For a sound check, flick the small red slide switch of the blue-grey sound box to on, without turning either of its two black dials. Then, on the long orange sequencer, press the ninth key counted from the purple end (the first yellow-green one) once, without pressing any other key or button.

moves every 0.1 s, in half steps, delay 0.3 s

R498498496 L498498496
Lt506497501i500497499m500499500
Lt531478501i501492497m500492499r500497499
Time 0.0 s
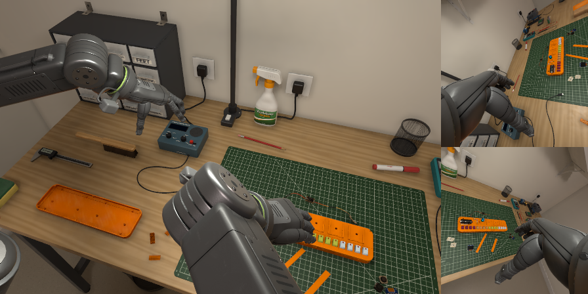C547 R518607302500600500589500545080t513490603i518589604m503590605r489590602l476588586e520556219 L466612371500600500411500455081t513510603i518411604m503410605r489410602l476412586e373583347

Lt548452489i503480488m500478494r499490496l498496498
Lt542431472i504474481m500472489r497477488l495492494
Lt509426461i504477481m500476486r496474483l492487488
Lt488448470i502486487m500483487l492488488
Li501496496m500492493r499493493l495494494
Lt489492497i501498498m500499499l498498497
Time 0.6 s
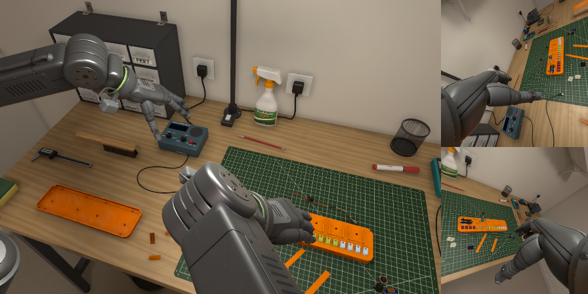C547 R517607302500600500589500545080t513490603i518589604m503590605r489590602l476588586e520556219 L466612371500600499411500455062t562467594i520394595m503389600r488398597l474409584e373583347

Lt495502505i501506506m500526516r500510508l499501501
Lt492509511i502515511m501571510r503548518l502521511
Lt486514513i502520514m501587474r505581495l509556504
Lt481514509i502512508m501561452r505573461l514564476
Li500508504r502537449l510541458
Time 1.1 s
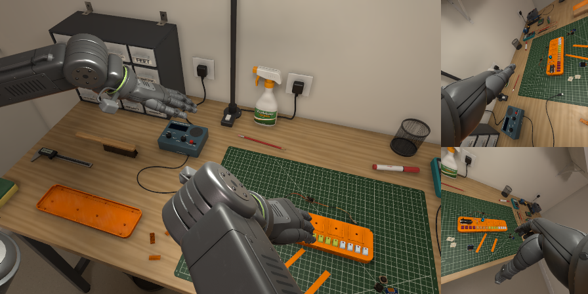C547 R517607302500600500589500545080t513490603i518589604m503590605r489590602l476588586e520556219 L466612371500600499411500455021t549416566i523383586m503381594r486383586l468401577e373583347

Lt492505501i499507503r501507468l506512467
Lm500500494
Lt499502501m500499496r500499497l500499496
L500500500m500499497
L498504505500498500500
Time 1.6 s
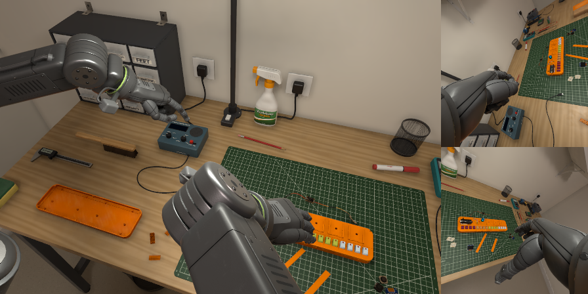C547 R517607302500600500589500545080t513490603i518589604m503590605r489590602l476588586e520556219 L466612371500600499411500455000t528432579i524404600m504467558r491469553l481469550e373583347

L497510513500496500500t500501500
L497520521503492501500
L498528532503488501500
L498536541504486503500
L497546548504482503500
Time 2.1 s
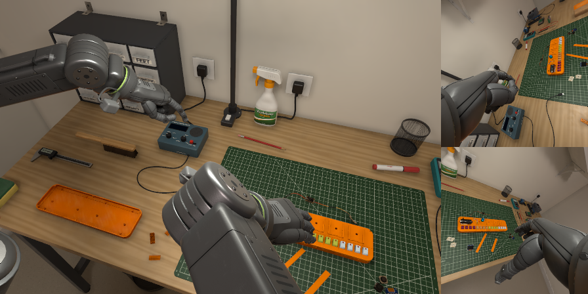C547 R517607302500600500589500545080t513490603i518589604m503590605r489590602l476588586e520556219 L466612372500600499411500455000t527434580i524407602m504466554r491468550l481468546e373583347

L496554555504480503500
L494560561504476503500
L495564563504476503500
L495566563504474504500
L496570560504472504500
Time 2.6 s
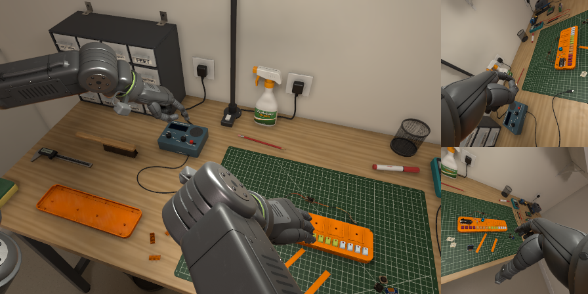C547 R518607302500600500589500545080t513490603i518589604m503590605r489590602l476588586e520556219 L466620381499600501416499446000t527435580i524407602m504466554r491468550l481468546e374583348

L498572559504470504500
L499574556506468504500
L500576554506468504500
L498576550506468504500
L499576543504468504500
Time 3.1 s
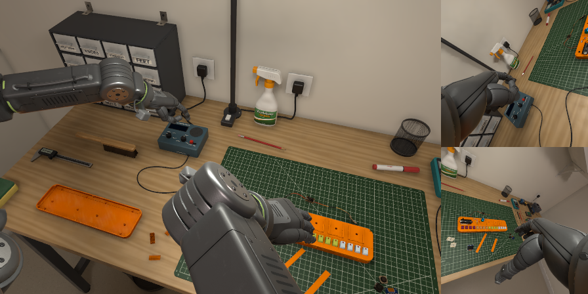C547 R517607302500600500589500545080t513490603i518589604m503590605r489590602l476588586e520556219 L465633393496600502426498432000t527435580i524407602m504466554r491468550l481468546e378587351

L500574536504470504500
L500572531506470504500
L498570528506472504500
L498566523506472504500
L497562517504474504500
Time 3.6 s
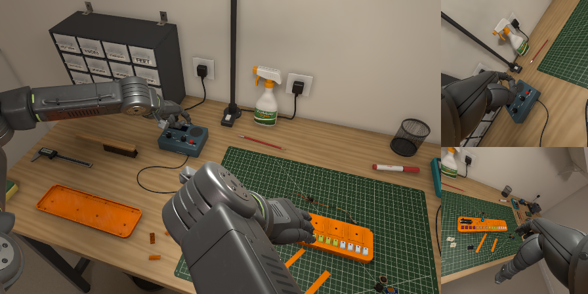C547 R517607302500600500589500545080t513490603i518589604m503590605r489590602l476588586e520556219 L465647402493600503440498420000t527435580i524407602m504466554r491468550l481468546e384595355

L499556512504476503500
L498550505504478503500
L499544503504482503500
L498536501504484503500
L499528498503488501500
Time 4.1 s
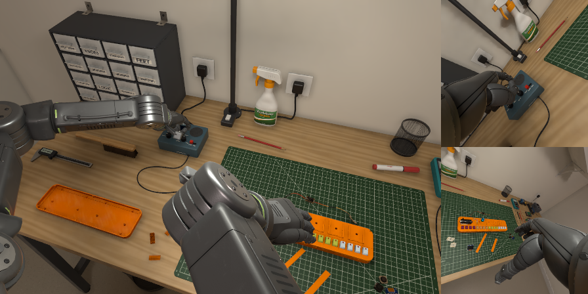C547 R517607302500600500589500545080t513490603i518589604m503590605r489590602l476588586e520556219 L464661408489599504458499409000t527435580i524407602m504466554r491468550l481468546e389603358

L499520498503490501500
L498512496
hold
hold
hold
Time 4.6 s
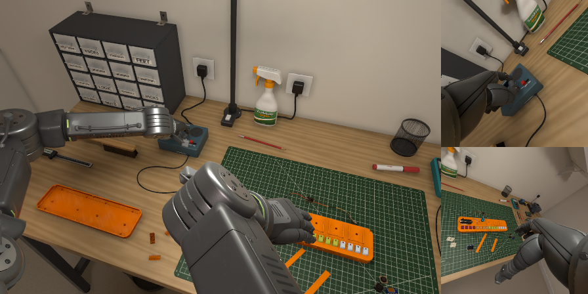C547 R518607302500600500589500545080t513490603i518589604m503590605r489590602l476588586e520556219 L464668409488599504467500405000t527435580i524407602m504466554r491468550l481468546e392608358

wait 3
L498496496
L497494495
hold
L498496496
hold
hold
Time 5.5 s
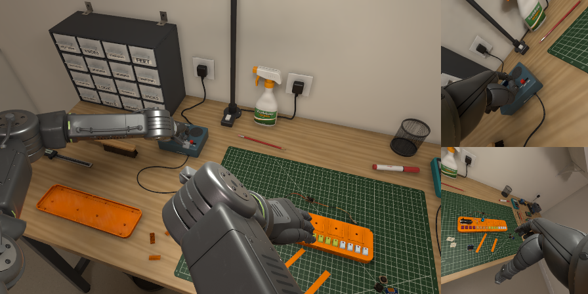C547 R517607302500600500589500545080t513490603i518589604m503590605r489590602l476588586e520556219 L464669409487599504469500405000t527435580i524407602m504466554r491468550l481468546e392609358

hold
L498498496
L498500496
L496502497
L496504497
L496508497
L496510497
L496512497
L496512497
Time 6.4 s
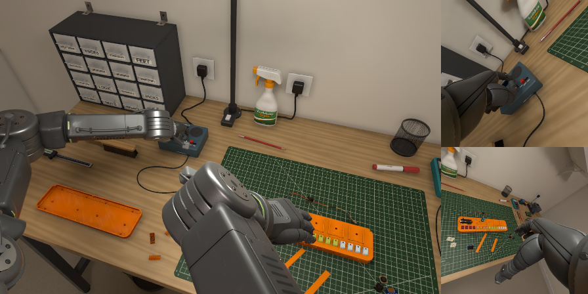C547 R517607302500600500589500545080t513490603i518589604m503590605r489590602l476588586e520556219 L464669408487599504469500405000t527435580i524407602m504466554r491468550l481468546e392609358

L498512496
L499514498
L499514498
L498514496
L498512496
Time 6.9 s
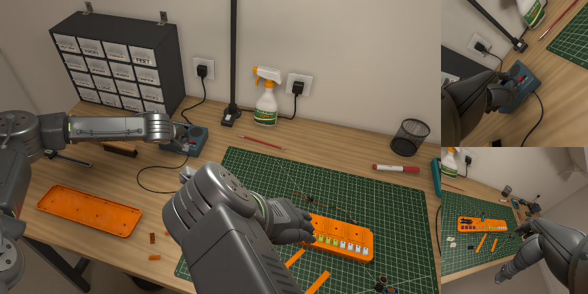C547 R517607302500600500589500545080t513490603i518589604m503590605r489590602l476588586e520556219 L463672408487599504469500405000t527435580i524407602m504466554r491468550l481468546e392609358

L498510496
L499508498
L499506498
hold
hold
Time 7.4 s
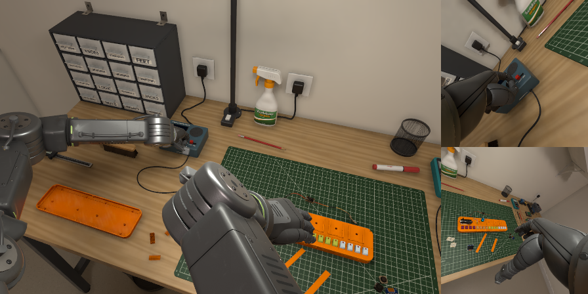C547 R517607302500600500589500545080t513490603i518589604m503590605r489590602l476588586e520556219 L463675408487599504469500405000t527435580i524407602m504466554r491468550l481468546e393610358

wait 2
L501498497
hold
L503498496
L503498496
L504498496
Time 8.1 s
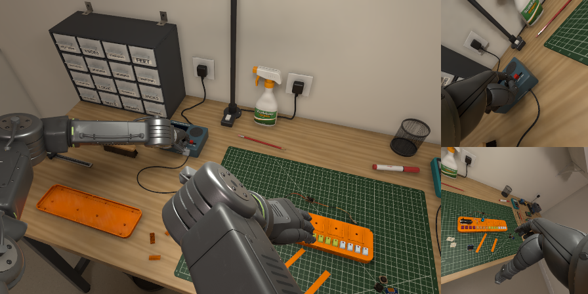C547 R517607302500600500589500545080t513490603i518589604m503590605r489590602l476588586e520556219 L463676408487599504469500405000t527435580i524407602m504466554r491468550l481468546e393611358

hold
L503498496
L503498496
L504498496i501500500
L504498496
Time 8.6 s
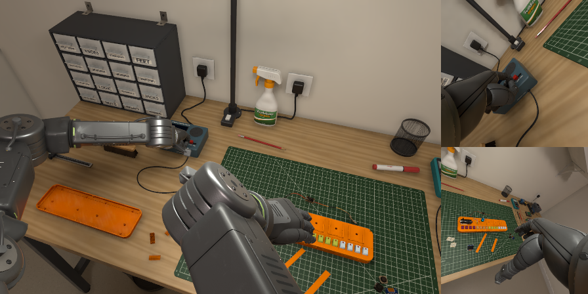C547 R517607302500600500589500545080t513490603i518589604m503590605r489590602l476588586e520556219 L464676408487599504469500405000t527435580i523407602m504466554r491468550l481468546e393612358

L504498496i502500500
L504498496
L504498496
L505498497
L505498497i502501500
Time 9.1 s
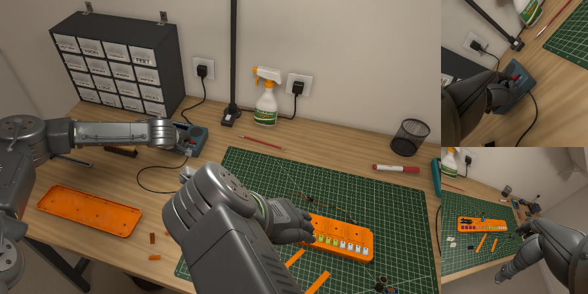C547 R517607302500600500589500545080t513490603i518589604m503590605r489590602l476588586e520556219 L465676408487599504469500405000t527435580i523408602m504466554r491468550l481468546e394612358

L504498496
hold
Li501500500
hold
hold
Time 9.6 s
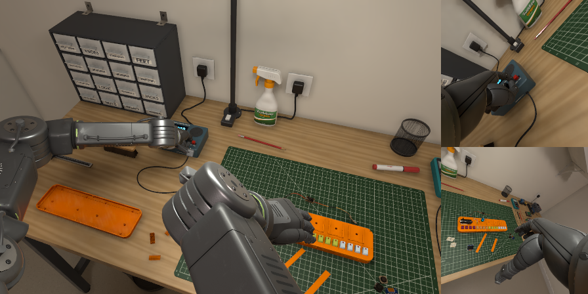C547 R517607302500600500589500545080t513490603i518589604m503590605r489590602l476588586e520556219 L466676408487599504469500405000t527435580i525408602m504466554r491468550l481468546e395613358

L501498497i501500500
L501496497
hold
L501496497
L503498496i500499500
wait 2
L501496497
Li501500500
hold
